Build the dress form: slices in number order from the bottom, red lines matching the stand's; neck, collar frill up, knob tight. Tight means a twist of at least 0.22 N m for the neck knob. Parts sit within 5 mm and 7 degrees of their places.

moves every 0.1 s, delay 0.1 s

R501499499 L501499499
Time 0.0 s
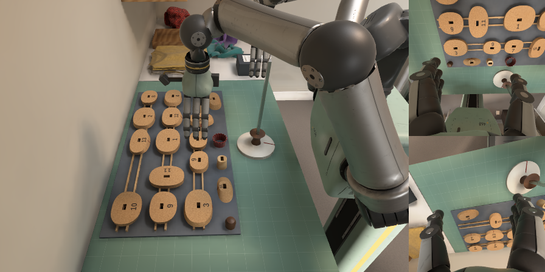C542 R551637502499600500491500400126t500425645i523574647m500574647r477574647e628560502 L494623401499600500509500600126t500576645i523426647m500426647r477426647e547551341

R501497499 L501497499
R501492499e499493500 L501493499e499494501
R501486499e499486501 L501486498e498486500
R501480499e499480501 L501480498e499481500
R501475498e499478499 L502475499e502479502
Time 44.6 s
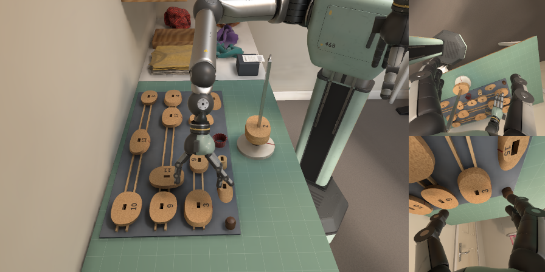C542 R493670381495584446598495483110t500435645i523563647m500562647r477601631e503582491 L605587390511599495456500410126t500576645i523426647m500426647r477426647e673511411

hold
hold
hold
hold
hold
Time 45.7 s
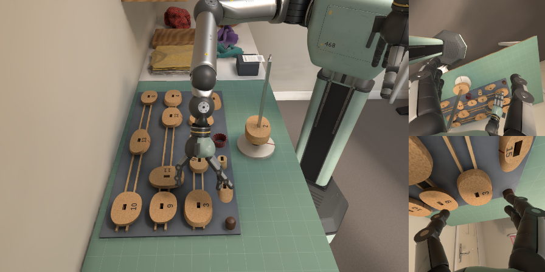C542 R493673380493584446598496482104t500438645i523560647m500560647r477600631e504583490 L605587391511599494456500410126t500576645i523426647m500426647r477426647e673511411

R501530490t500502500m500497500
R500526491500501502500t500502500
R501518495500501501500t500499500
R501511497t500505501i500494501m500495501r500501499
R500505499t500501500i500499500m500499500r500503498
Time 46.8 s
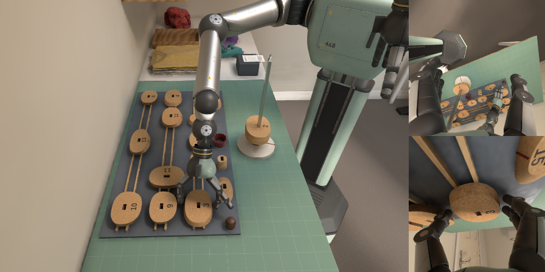C542 R493688375490584447598499480096t500442645i523556646m500556646r477602629e508593481 L605587391511599494456500410126t500576645i523426647m500426647r477426647e673511411

R500498501
hold
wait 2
R501500500t500504500i500496500m500496500 L496499501500501501500
R501501500t500507500i500492500m500492500 L489499501500503501500
Rt500510500i500489500m500489500 L479498501501506501500
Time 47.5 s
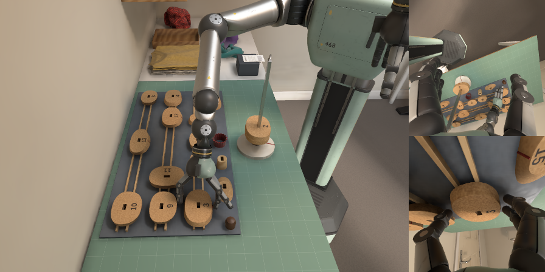C542 R493688375490584447598499480095t500443645i523556646m500556646r477602629e508593481 L604587391510599494456499410126t500576645i523426647m500426647r477426647e673511411

Rt500500501i500499500m500499500 L469497501502508502500
Rt500503501i500497501m500496501r500497502 L461496502502510503500
Rt500510501i500493501m500491501r500494505 L456496502502511504500
Rt500516499i500489500m500487500r500494505 L456496501502512504500
Rr500494505 L457497501502512504500
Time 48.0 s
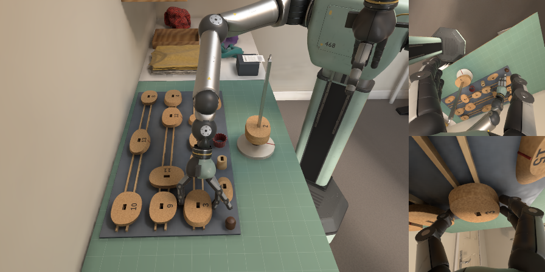C542 R493688375490584446598499480084t500448646i523547647m500550647r477600631e508594481 L586586391506600496442500419126t500576645i523426647m500426647r477426647e658512413

Rt500517498i500487499m500484499r500494505 L460497501502511504500
Rm500483499r500493505 L466497501502509503500
R501493501t500517499r500493504 L476497501502506502500
R502484501r500493504 L486498500501504502500
R504469503r500493504e497481505 L495498500
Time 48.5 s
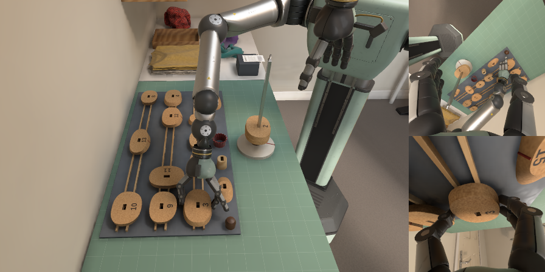C542 R493688375490584447598499480082t500450645i523546647m500549647r477590639e507593481 L565584392501600500428501431126t500576645i523426647m500426647r477426647e641516419

R508459507r500493504e495473510
R514455515r500493504 L503499501
R520458523
R524461527r500496502
R525465529
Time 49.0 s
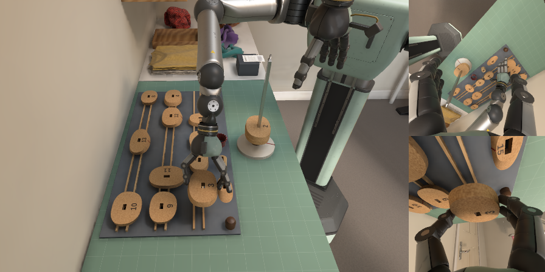C542 R497670379490584446598499480082t500449645i523546647m500549646r477581644e504580491 L564584392500600500427500432126t500576645i523426647m500426647r477426647e640517420

R526463529
R525462528e497480523
R524459526e499477522
R522458525501499500500e501478519
R520456522e503478516
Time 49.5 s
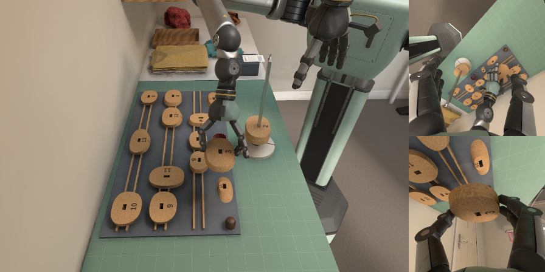C542 R511647396490583446598499480082t500450645i523546647m500549646r477578645e501569506 L563584392500600500427500432126t500576645i523426647m500426647r477426647e640516419

R517454518
R514450515
R512449513
R509449509
R508449506e510476504
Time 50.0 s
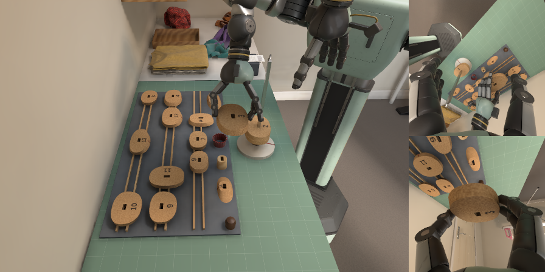C542 R519622406490584446598499481082t500449645i523546647m500549646r477578645e503558515 L563584392500600500427500432126t500576645i523426647m500426647r477426647e639517419

R509448507e511475504
R511450510e510478506
R515455517e510480510
R521461523e512477517
R525474529e510483520
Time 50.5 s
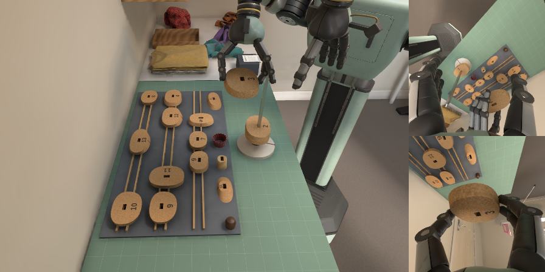C542 R524595411491584446598499481082t500449645i523546647m500549646r477578645e509545520 L563584392500600500427500432126t500576645i523426647m500426647r477426647e639517419

R527487531e508488522
R521497524e507491518
R514500514e504495510
R507501506501499500500e501499503
R503500501
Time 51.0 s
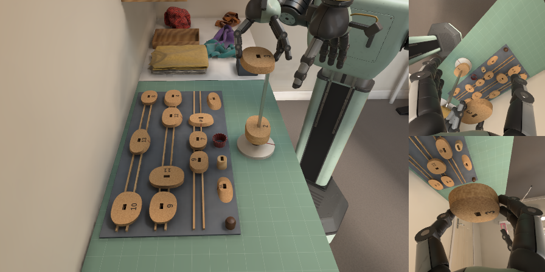C542 R536589424490584446598499481082t500449645i523546647m500549646r477578645e513539530 L564584392500600500427500432126t500576645i523426647m500426647r477426647e639517419

hold
hold
hold
hold
hold
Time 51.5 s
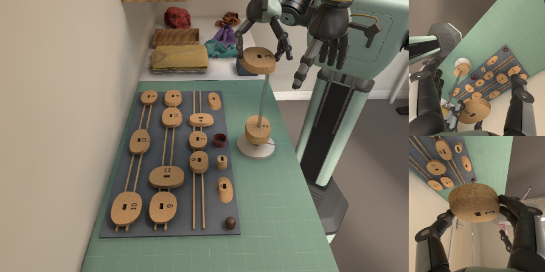C542 R536589425491584446598499482082t500449645i523546647m500549646r477578645e513539530 L563584392500600500427500432126t500576645i523426647m500426647r477426647e639517419

R503499500 L503499500
hold
hold
R502499501
hold
B496501498
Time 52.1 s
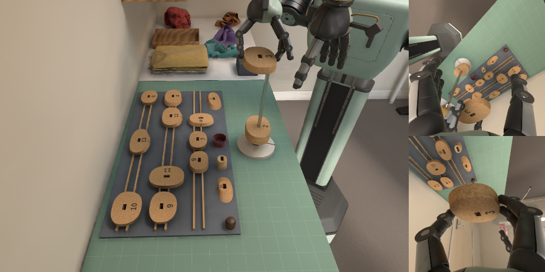C542 R536589425491584447598499482082t500449645i523546647m500549646r477578645e513539530 L564584392500600500427500432126t500576645i523426647m500426647r477426647e640516419

B484505491
L503499502 B469511482
R507496505 B459514476
B455515474
B459514476
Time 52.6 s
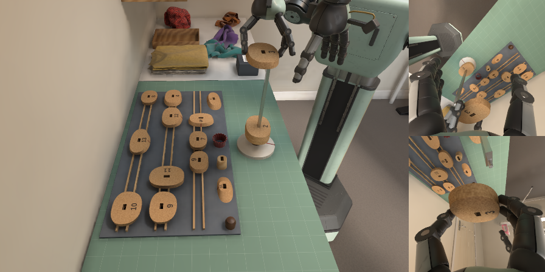C542 R540590433489584447598499478082t500449645i523546647m500549646r477578645e525538543 L566585399500600500424501435126t500576645i523426647m500426647r477426647e647516426

B471510483
B487504492
hold
hold
hold
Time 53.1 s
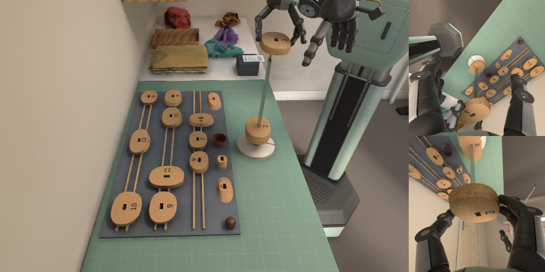C542 R552588450485584447596499472082t500449645i523546647m500549646r477578645e539539556 L577584415499600500420499440126t500576645i523426647m500426647r477426647e653517434

hold
hold
hold
hold
hold
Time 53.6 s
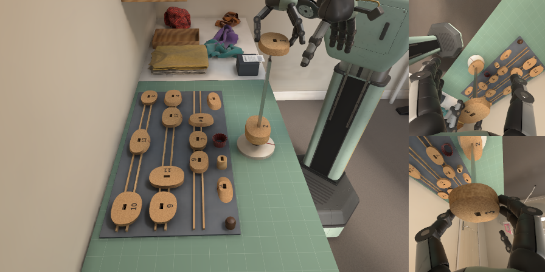C542 R552588450485584447596499472082t500449645i523546647m500549646r477578645e538539557 L576584415499600500420499439126t500576645i523426647m500426647r477426647e653516433

hold
hold
hold
hold
hold
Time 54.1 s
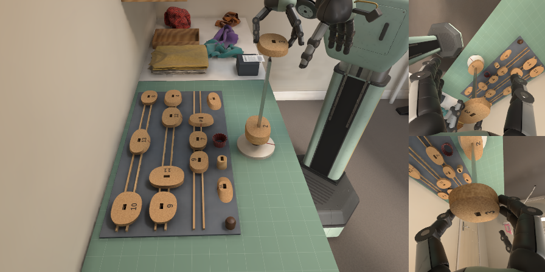C542 R551589449486584448596499472082t500449645i523546647m500549646r477578645e538539557 L575584414500600500420500439126t500576645i523426647m500426647r477426647e653516433

hold
R499505499
R499511499
R499515499500499499500
R500516499
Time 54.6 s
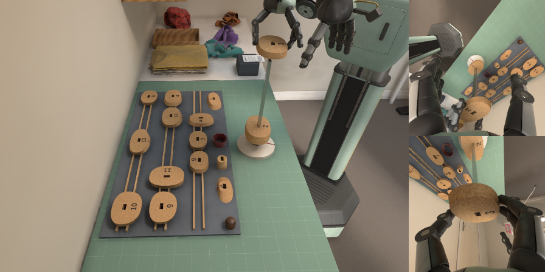C542 R550591449486584448596499472082t500449645i523546647m500549646r477578645e538540556 L575584414500600500420500439126t500576645i523426647m500426647r477426647e653517434

R501516500
R501516501
R501515500499500500500
R502516500
R501526501e495508497
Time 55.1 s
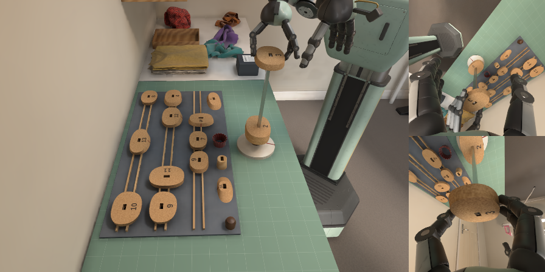C542 R550600449487584447596498473082t500450645i523546646m500549646r477578645e535544556 L575584414500600500420500439126t500576645i523426647m500426647r477426647e653516433

R500534499e494511496
R501541500e491516495
R501549500e489520492
R501553500e488523491
R501554500e489524489
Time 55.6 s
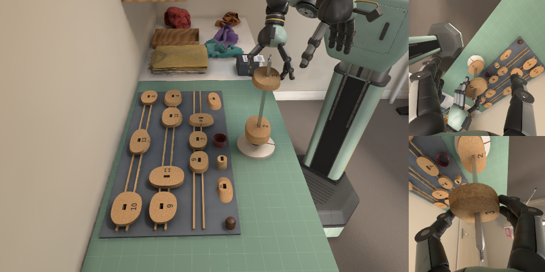C542 R550620449487584447596498473082t500450645i523546647m500549646r477578645e530551554 L575584414500600500420500439126t500576645i523426647m500426647r477426647e653516433

R501553500e489525489
R501553500e490526488
R501552500e491527488
R501550500e492528489
R501543500e494525490
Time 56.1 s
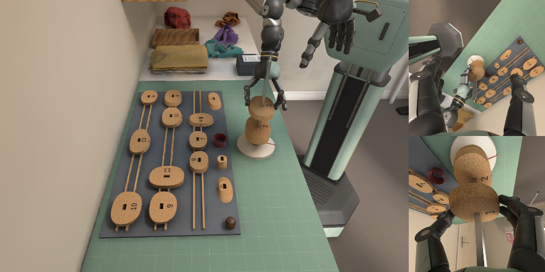C542 R550650449487584447596498473082t500450645i523546647m500549646r477578645e525565548 L575584414500600500420500439126t500576645i523426647m500426647r477426647e653516433

R501534500e496519492
R501522500e497515497
R501512500e498511499
R501505499e499504499
hold
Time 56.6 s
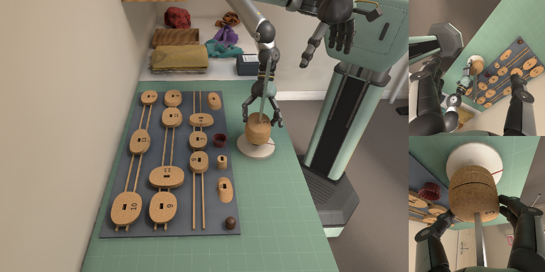C542 R549667449487584447596498473082t500450645i523546646m500549646r477578645e522575545 L575584414500600500420500439126t500576645i523426647m500426647r477426647e653516433

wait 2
Rt500513500i500491500m500488500
R501500500t500504500i500497500m500496500
R501499500t500499500i500501500m500501500
R501498500501500500500
R503493506504500499500t500499500i500501500
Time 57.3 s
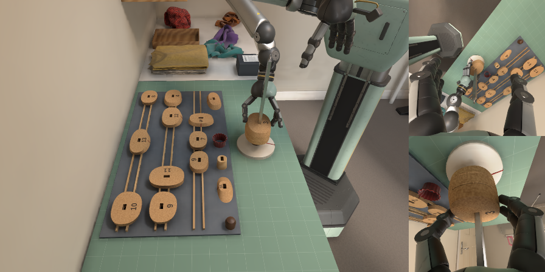C542 R549667449487584447596498473084t500449645i523547646m500550646r477578645e522574545 L575584414500600500420500439126t500576645i523426647m500426647r477426647e653516433

R504486513507500498500t500499500m500501500
R506482519509500498500t500497500i500503500m500503500
R507482523511500498500t500492500i500508500m500507500r500509495
R507484526512500498500t500490500i500512500m500508500r500514492
R506488525511500498500r500517490
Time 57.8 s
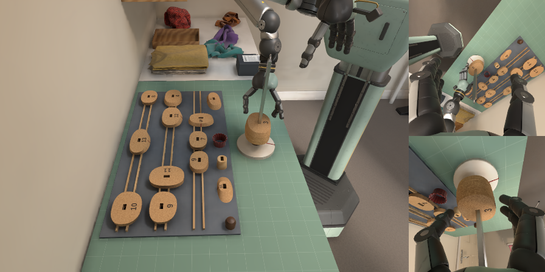C542 R551660457490590458596498473091t500445645i523551647m500554646r477580644e524567546 L575584414500600500420500439126t500576645i523426647m500426647r477426647e653516433

R500491519507500499500t500496500r500513491
R492493514t500499500r500511492e501499517
R481492517499501500500m500501500r500507494e503504534
R471490524497501500500r500505496
R464488529497501500500
